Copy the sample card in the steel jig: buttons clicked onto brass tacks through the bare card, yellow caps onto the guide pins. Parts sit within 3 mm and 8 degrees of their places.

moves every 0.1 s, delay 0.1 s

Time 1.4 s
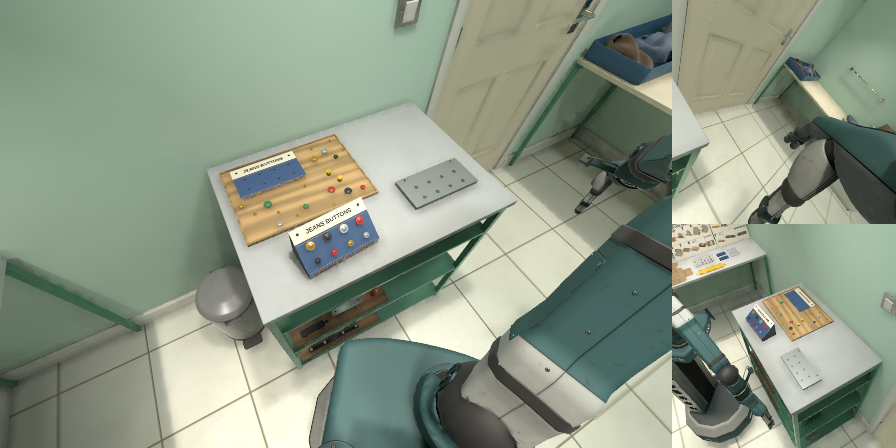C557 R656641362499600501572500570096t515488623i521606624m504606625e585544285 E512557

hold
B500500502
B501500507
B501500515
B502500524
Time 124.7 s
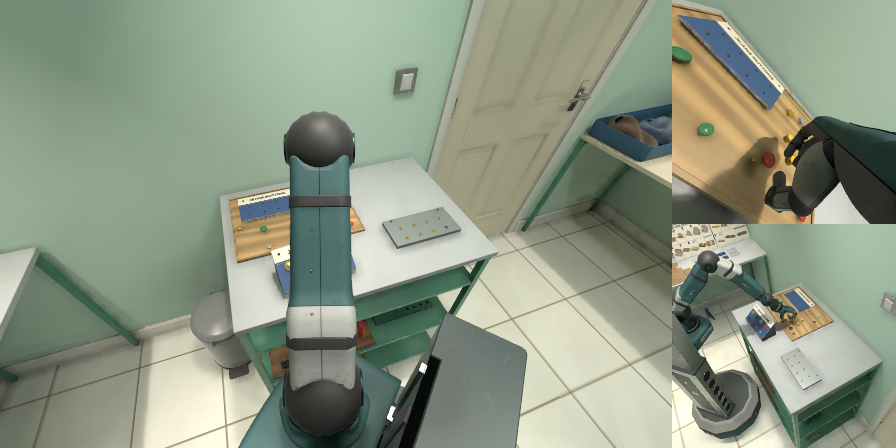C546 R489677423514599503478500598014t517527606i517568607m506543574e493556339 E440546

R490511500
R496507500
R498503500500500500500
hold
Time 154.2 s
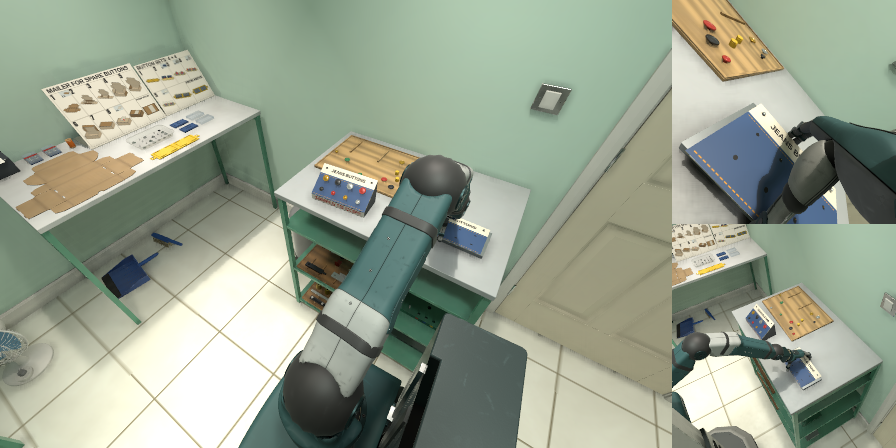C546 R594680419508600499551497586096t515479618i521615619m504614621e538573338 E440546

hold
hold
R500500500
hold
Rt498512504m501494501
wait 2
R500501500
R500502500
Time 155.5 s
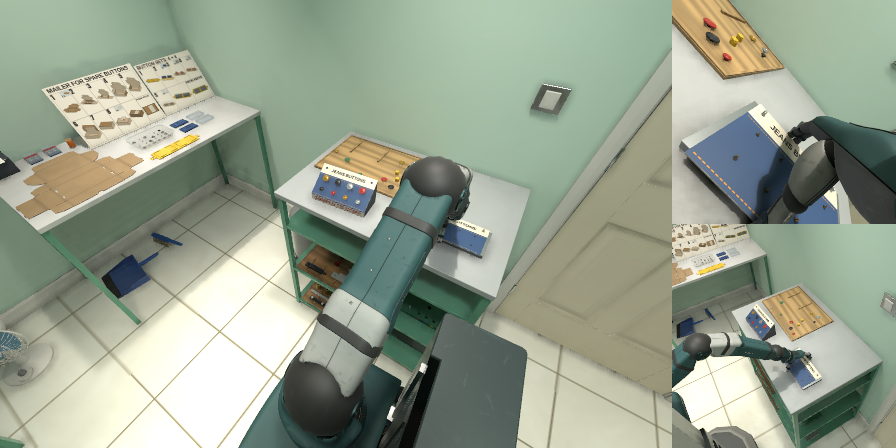C546 R594681420508600499551497586096t515479618i521615619m505614621e539573338 E440546

R500501500500500500500t500503501i500498501m500498500
Rt500499499i500501499m500501499
Rt500497499i500503498m500503498
Rt500495497i500505497m500505497
Rt502493495i500506495m500508494
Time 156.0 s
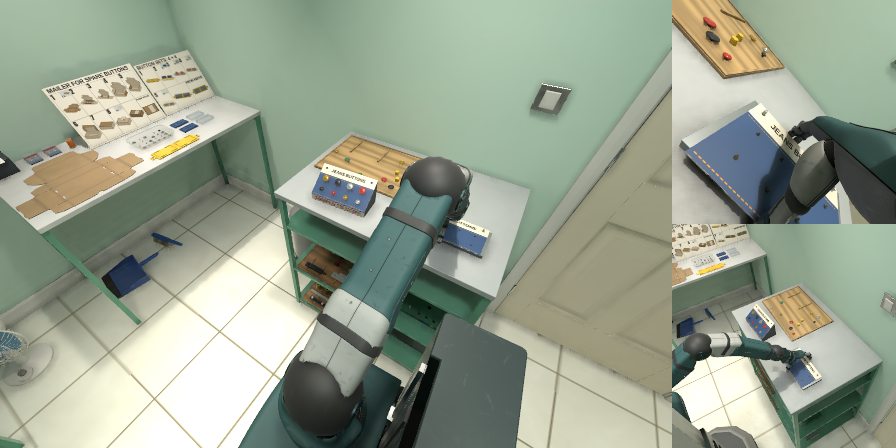C546 R594682419507600499551497586096t514476617i521618617m505617619e539573338 E440546

Rt499495496i500504497m500505496
Rt500499498i500501498
hold
hold
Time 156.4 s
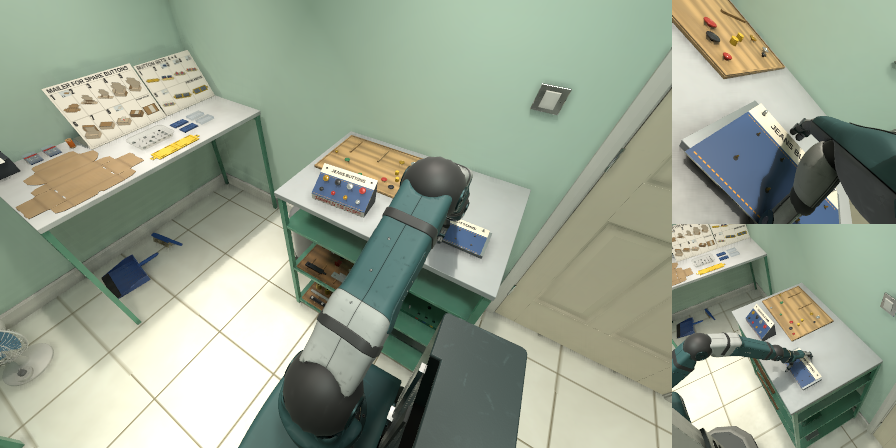C546 R594682420508600499551497586096t515471613i521621614m505622615e539573338 E440546

hold
hold
R500497500t500499500
R500493500
R500486499t500500501
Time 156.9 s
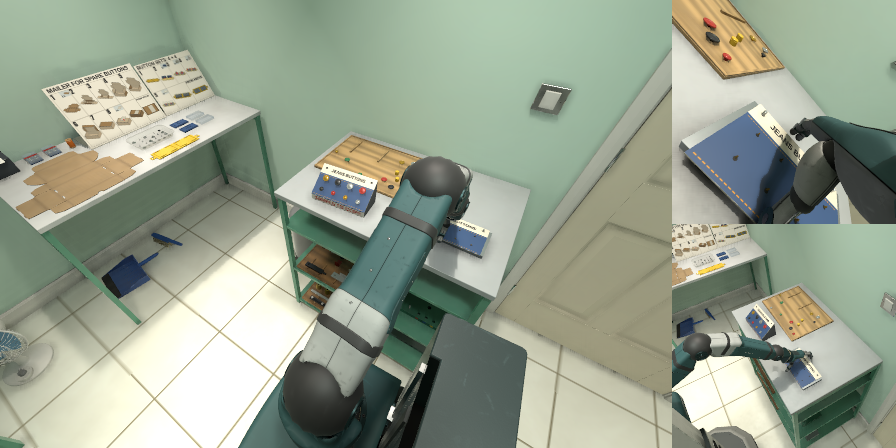C546 R594680420508600499551497586096t515472613i521621614m505622615e538573338 E440546

R500481499
R500477500
R499477500
R500480501
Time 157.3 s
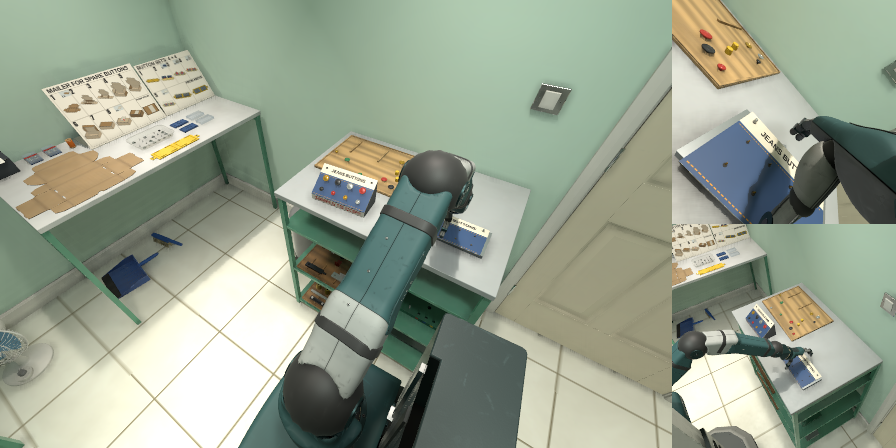C546 R594672419508600499551497586096t515472614i521621614m505622615e536568335 E440546

R500485501
R500492500
hold
R500500500
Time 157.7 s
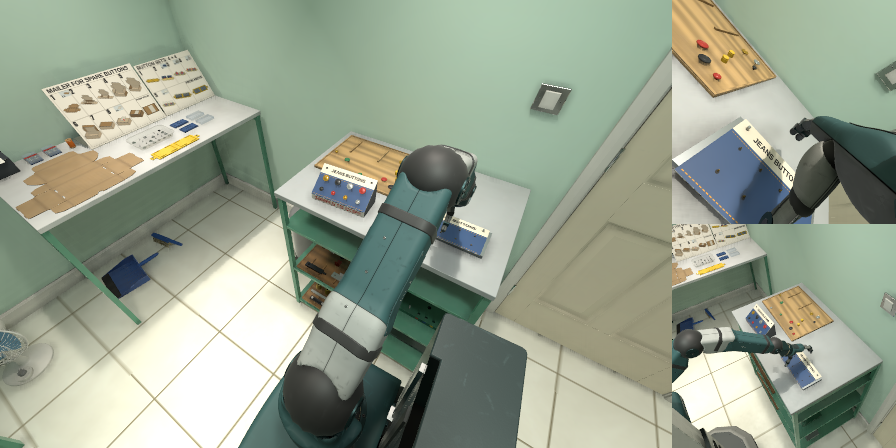C546 R594668419508600499551497586096t515472614i521621614m505622615e536566334 E440546

hold
hold
Rt500502501i499498502m499492502
Rt501506504i497493506m499462502
Rt501511507i495488508m500433483
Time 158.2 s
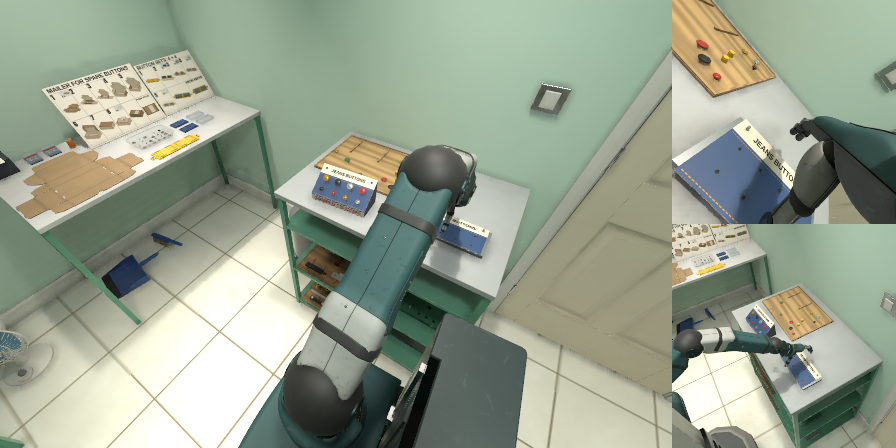C546 R594668420508600499551497586096t515473615i521621615m504618616e536566334 E440546

Rt500513508i495486508m502434463
Rt503510505m503459459
Rt500506503
hold
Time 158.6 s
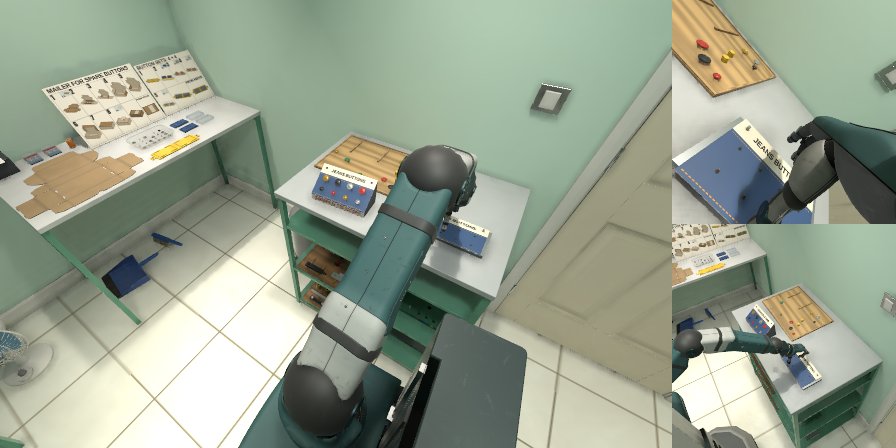C546 R594668420508600499551497586075t517486622i516607623m506546581e536566334 E440546

Rm500499496
hold
B504500495
B510500486
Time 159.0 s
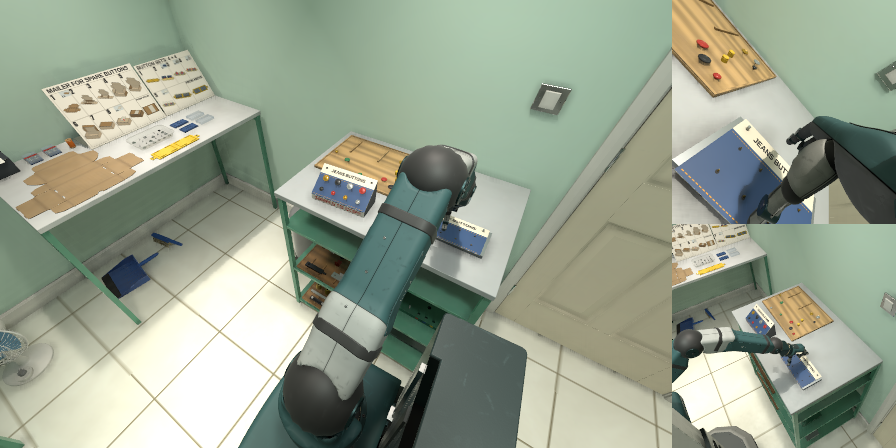C546 R594668420508600499551497586073t516487623i515606624m506544574e536566335 E440546

B519500475
R499500500 B526499466
R500500500 B534499456
B540498448
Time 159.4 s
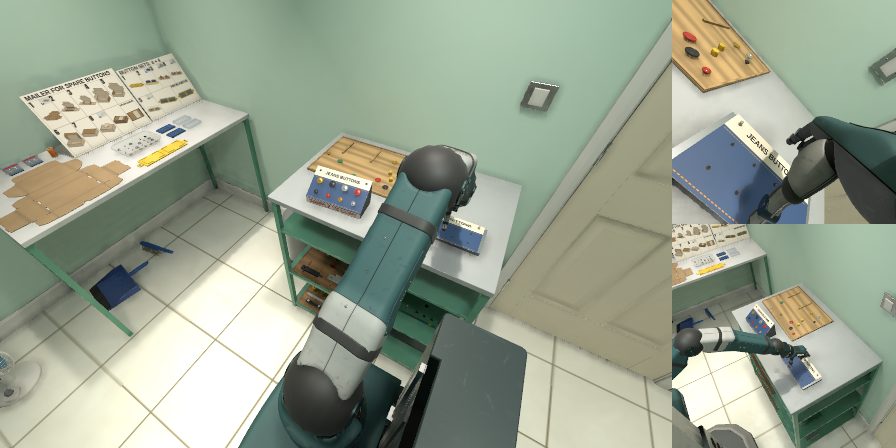C546 R594668420508600499551497586072t516487623i515606624m506544574e535566335 E440546

R500500500 B547498440
R500500500500501500500 B551497433
R501500499 B556496426
B559496421
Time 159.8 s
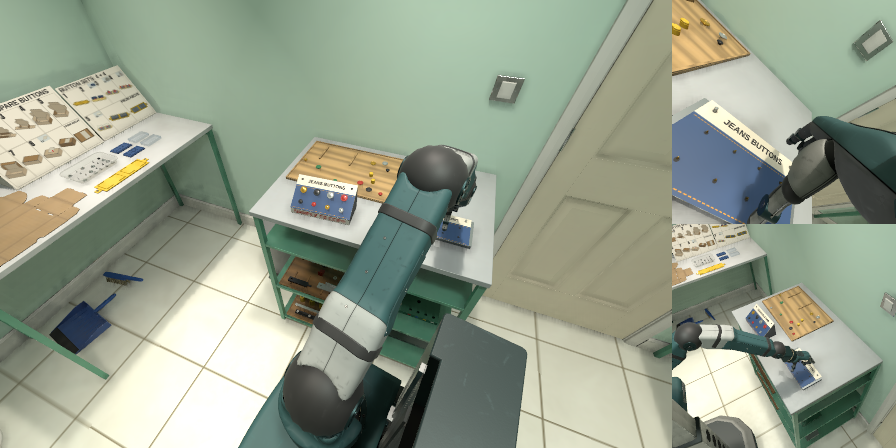C546 R594668419507600499551497586072t516487623i515606624m506544574e535566335 E440546

B563495419
B564495417
B564495416
B563495417
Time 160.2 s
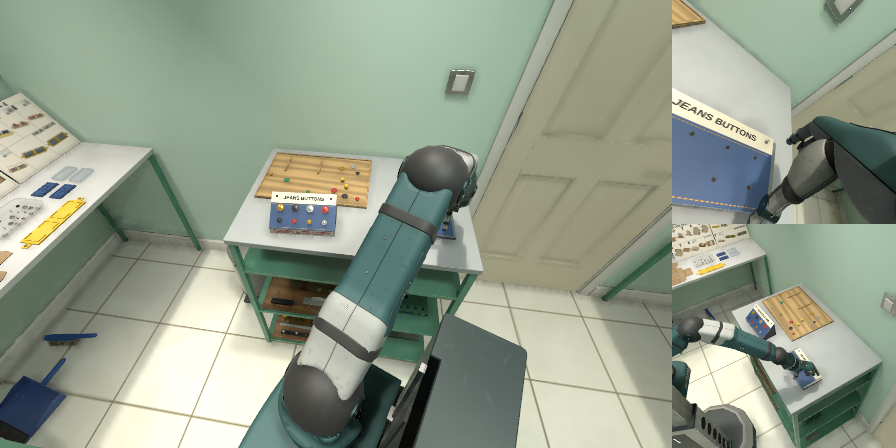C546 R594668419507600499551497586072t516487623i515606624m506544574e535566335 E440546

R501500500 B562495418
B560495422
B557496427
B552496432
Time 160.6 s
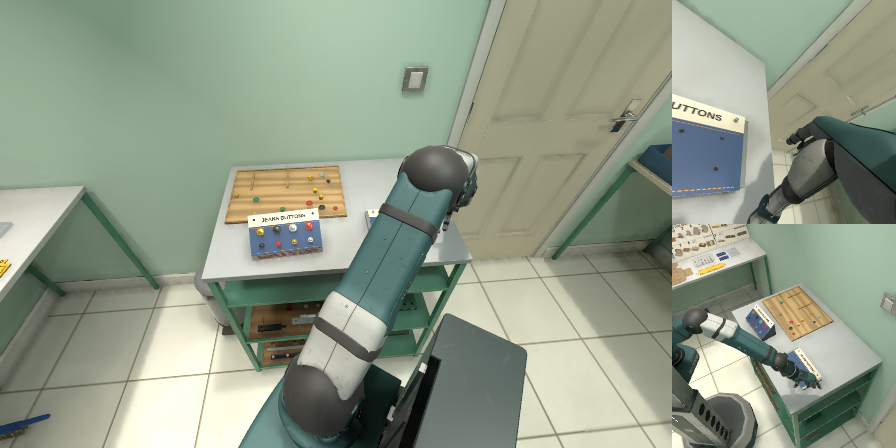C546 R594668419507600499552497586072t516487623i515606624m506544574e535566335 E440546

B547497439
R501500500 B541497446
B535498456
R500500500 B527498465
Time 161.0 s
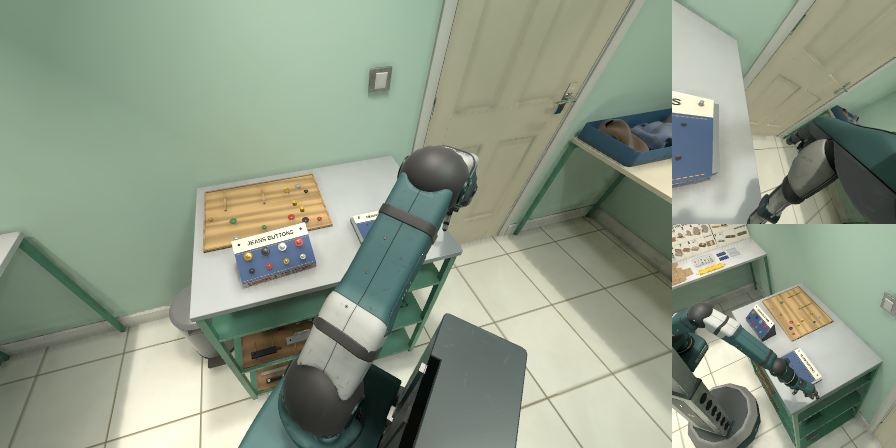C546 R594668419507600499551497586072t516487623i515606624m506544574e536566335 E440546

B520499476
R500500500 B511499485
R499500500
R499500500
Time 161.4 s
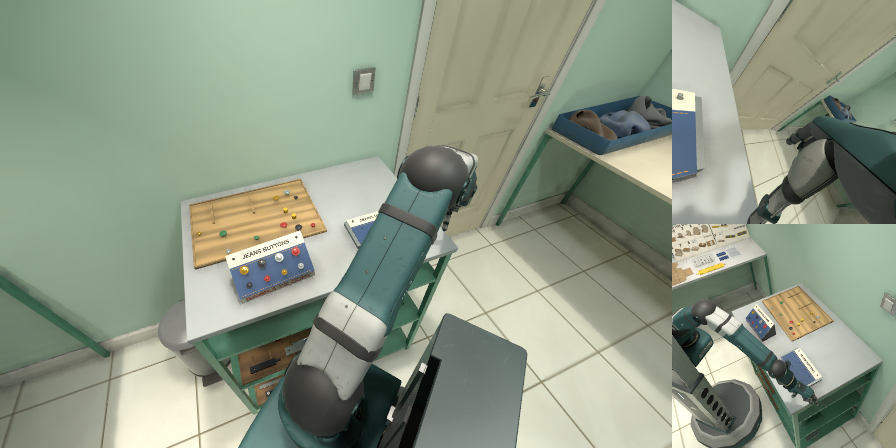C546 R594668419507600499551497586072t516487623i515606624m506544574e536566334 E440546

R500500500500500500500
hold
hold
hold
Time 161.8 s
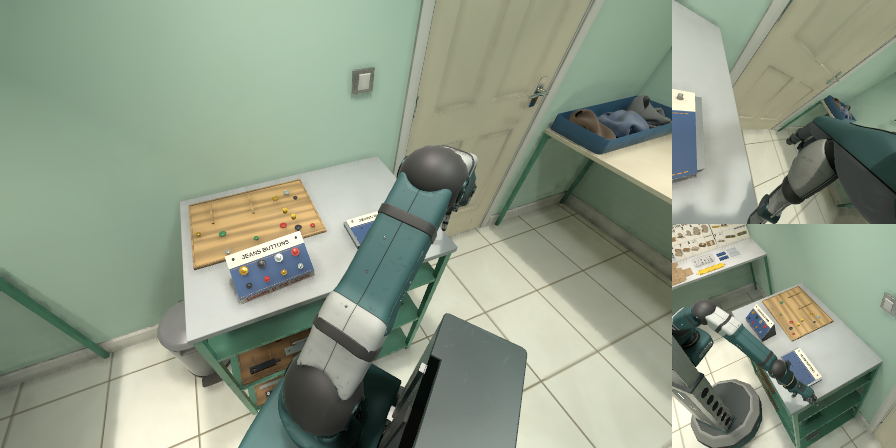C546 R594668420507600499551497586072t516487623i515606624m506544574e536566334 E440546

hold
hold
R493500502500499500500
R486500503500498500500
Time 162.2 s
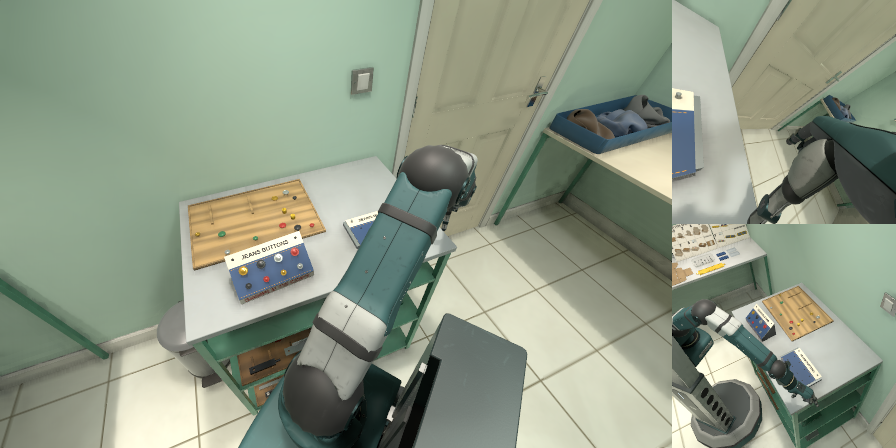C546 R593668420507600499551497586072t516487623i515606624m506544574e535566335 E440546

R477500505500496500500
R471501507500495500500t500508502i500495502
R463501510500494500500t500514502i500489502
R457502511500493500500t500514501i500489501
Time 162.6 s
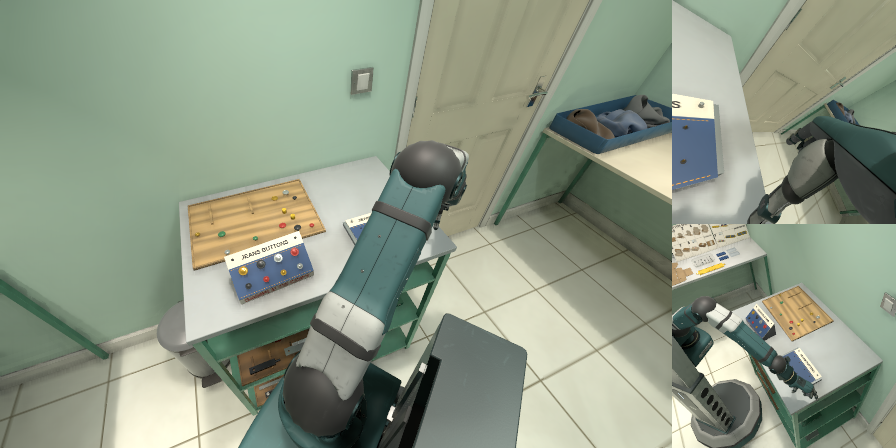C546 R583668422507600500546497589068t516491624i515603625m506544574e531564336 E440546

R450501513500492500500t500510500i500488497
R445501514500491501500i500489492
R443502515500491501500i501486483
R443502515500491501500t500499497i501489485
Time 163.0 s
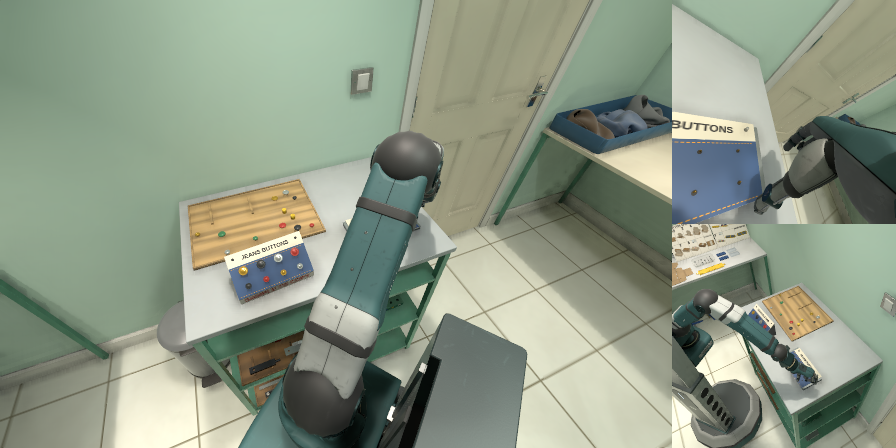C546 R563669427507600501535497594045t516504626i516585620m506544574e522561338 E440546

R443502515500491502500t500504494i501490490
R442502516499491502500t500510486i500492497
R441502516499491502500t500511484
R441502516500491501500t500510487i500496500
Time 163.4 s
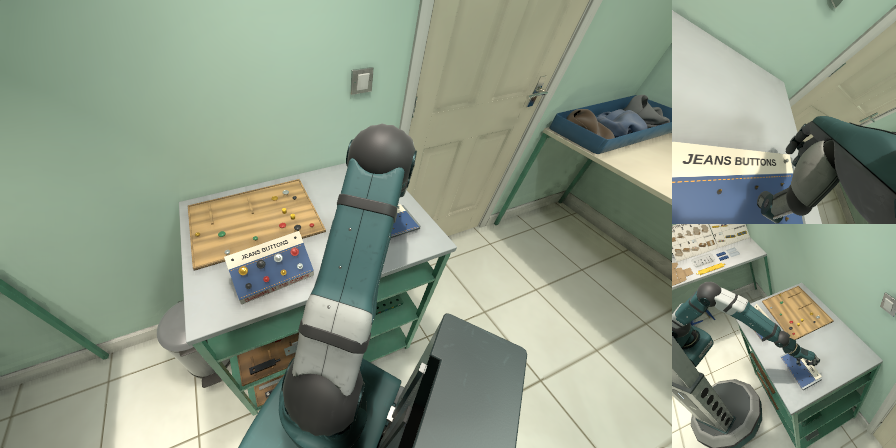C546 R540670434505600501523498597032t516511616i517572608m506544574e514561341 E440546

R441502515500491501500t501509493
R442502514500491502500t499499502
R442502514500492502500t500501500i501496499m500500498
R442502515500492502500t500503499i500501500m500499500
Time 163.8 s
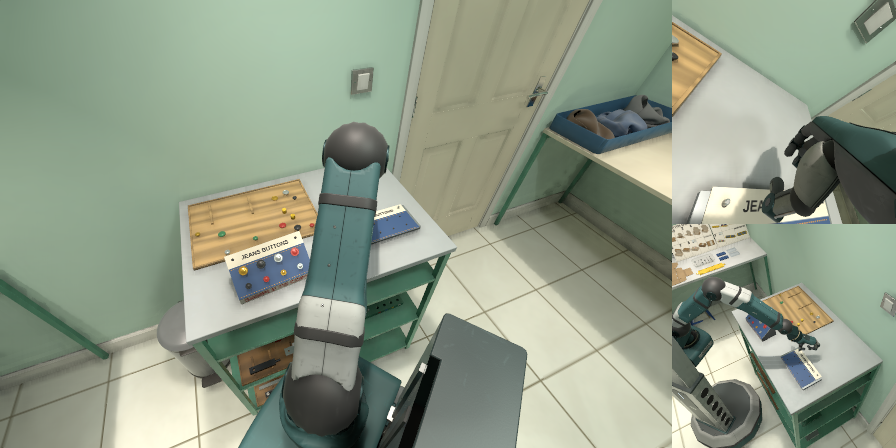C546 R517671440504600501511499599023t516518609i517570608m506544574e505562344 E440546

R441503515500491501500t500502499i500500499m500500501
R441503515500491501500t501503499i500502501m500500501
R442502514499492501500t501503499i500501500
R442502514499492501500
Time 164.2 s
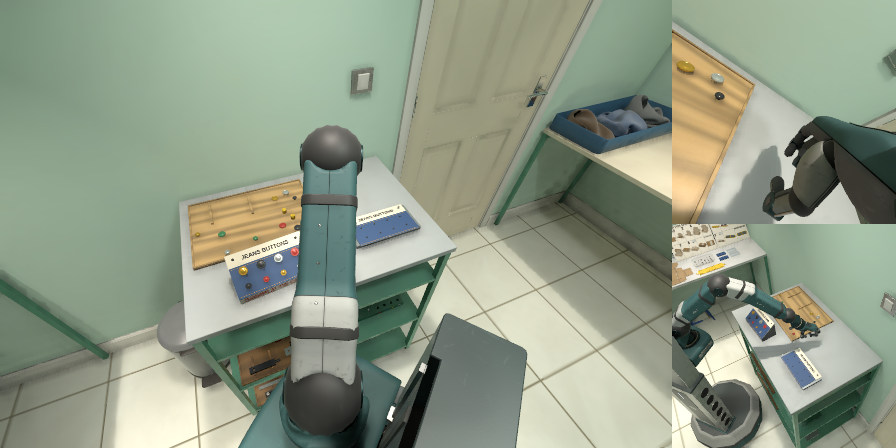C546 R494672446502600501498499600020t516521607i517570608m506544574e495566347 E440546

R442502515500492501500
R443502515500492501500
R443501514500492501500
R444502513500493501500
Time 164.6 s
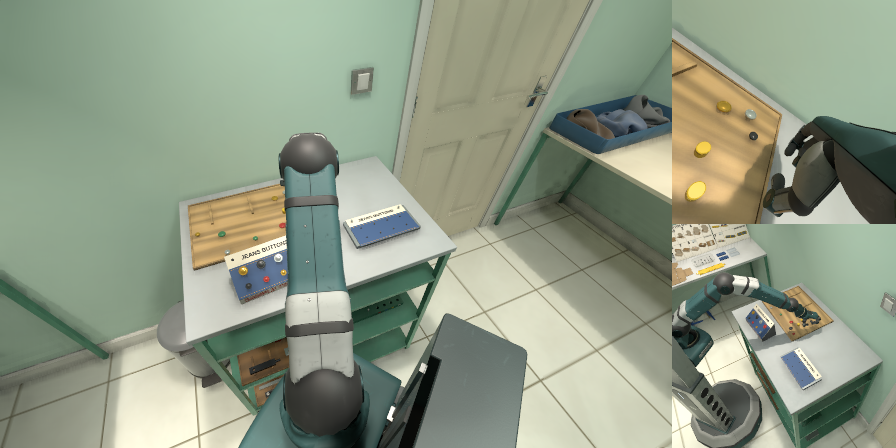C546 R471673452501600500487500599018t517524606i517570607m506544574e486573351 E440546

R448504512500493501500
R454507511500494501500
R463511508501495501500
R472514506501496501500
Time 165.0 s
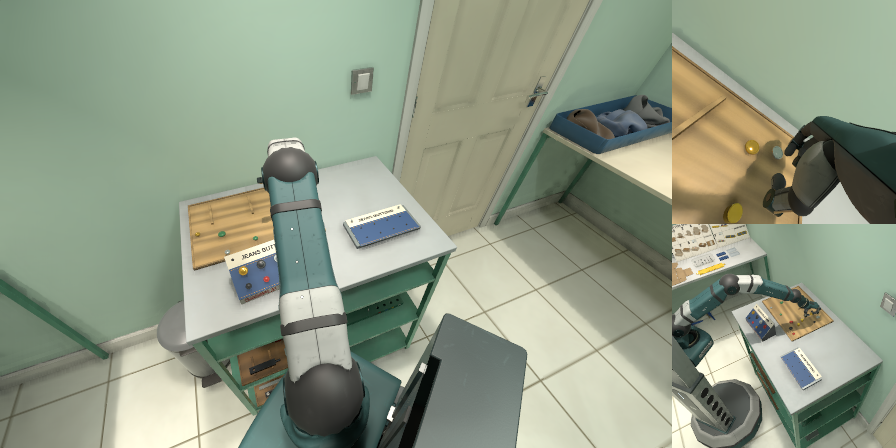C546 R451675457500600499478501597018t517524606i517570607m506544574e478582354 E440546

R483515503
R492514501
R497509500
hold
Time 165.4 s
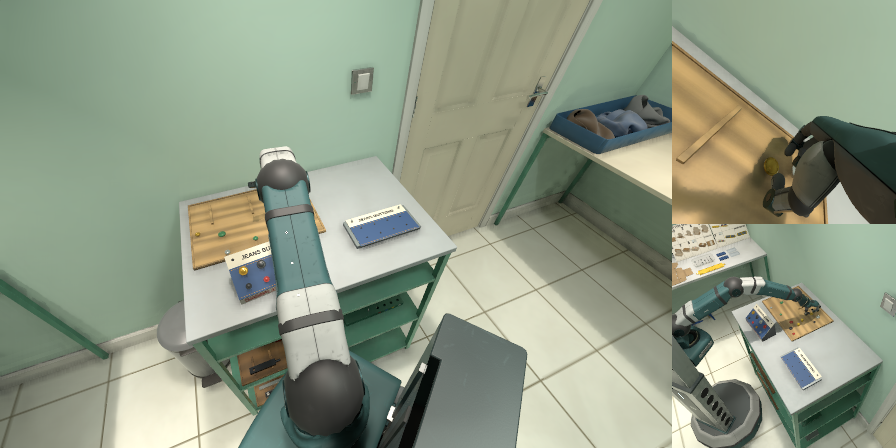C546 R445681458500600500475500597018t517524606i517570607m506544574e475587356 E440546

hold
hold
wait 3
R498504500500499500500
R497507500
